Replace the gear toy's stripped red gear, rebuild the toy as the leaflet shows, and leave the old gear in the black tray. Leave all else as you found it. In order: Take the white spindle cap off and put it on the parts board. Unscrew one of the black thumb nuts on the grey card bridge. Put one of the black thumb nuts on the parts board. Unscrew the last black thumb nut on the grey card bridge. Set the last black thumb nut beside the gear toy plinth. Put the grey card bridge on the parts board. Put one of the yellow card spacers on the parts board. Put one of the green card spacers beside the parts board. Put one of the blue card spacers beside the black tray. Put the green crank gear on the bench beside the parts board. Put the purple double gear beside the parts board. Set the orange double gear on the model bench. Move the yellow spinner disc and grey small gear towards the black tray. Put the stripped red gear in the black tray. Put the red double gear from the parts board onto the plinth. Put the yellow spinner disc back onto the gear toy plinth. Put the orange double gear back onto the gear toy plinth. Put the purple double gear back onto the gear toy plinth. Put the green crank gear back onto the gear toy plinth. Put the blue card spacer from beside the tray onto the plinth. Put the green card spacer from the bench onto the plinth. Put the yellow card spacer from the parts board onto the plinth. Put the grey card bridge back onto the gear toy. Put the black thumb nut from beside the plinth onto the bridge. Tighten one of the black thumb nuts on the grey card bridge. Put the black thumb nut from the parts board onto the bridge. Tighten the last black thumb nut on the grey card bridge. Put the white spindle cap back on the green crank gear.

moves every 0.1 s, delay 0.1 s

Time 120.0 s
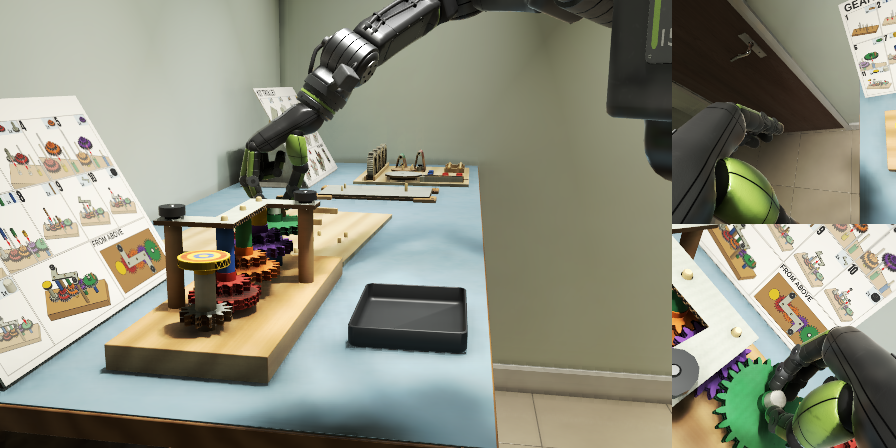C512 R479542490500600500401500490010t515536623i523562625m506561624r490540564l479539557e553463545 L507458396500600499594500535096t515512623i521394624m504394625r487393622l472396602e552443339

Rt501510497i499493498m500495498l501501498
Rr500500497l500500498
R502498500l500500498
R501492500r500501497l500500498
R501484501500498500500t501511496m500494497l500501498
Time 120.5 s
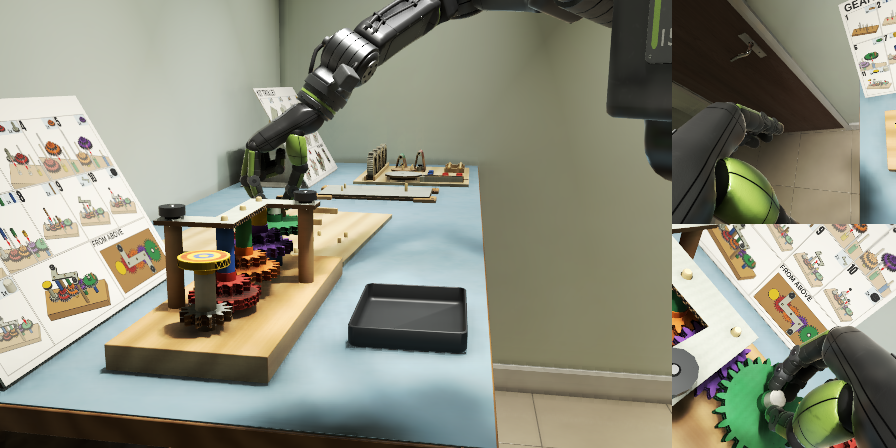C512 R479542490500600500401500490010t515536623i524562625m506560625r490540560l479540554e553463545 L507459396500600499594500535096t515512623i521394624m504394625r487393622l472396602e552443339

R501477509500488500500t501513495i498491497m499493497r500501498
R502476516500478500500t501511496i499494498m499494498r500501498l500501499
R501483520500479500500l500501499e507455491 L502499499
R501504494500507500500t499489504i501505502m501505503r500499509l500498508e496514502
Rt500497502i500500501m501501502r500499508l501498507
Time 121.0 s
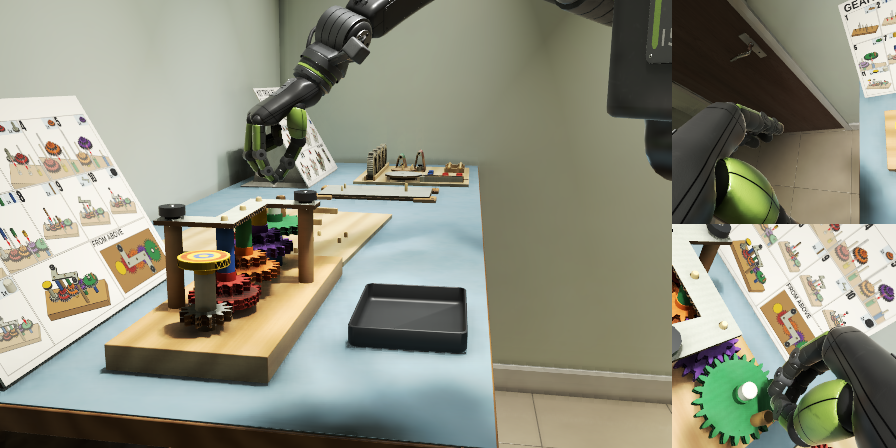C512 R479533497500600501406500466000t516547620i523556623m505554622r490542556l478541551e557446543 L508458396500600499594500535096t515512623i521394624m504394625r487393622l472396602e552443339

Rt501506498i499495499m500496499r499500503l501500503
Rt502515494i499491497m499492497r500500497l501501497
Ri499493497r500500497
R502497498500505501500t499481503i501511501m501514502r500500502l500500502
R501494494500522501500t499478504i501515502m501517503r500501504
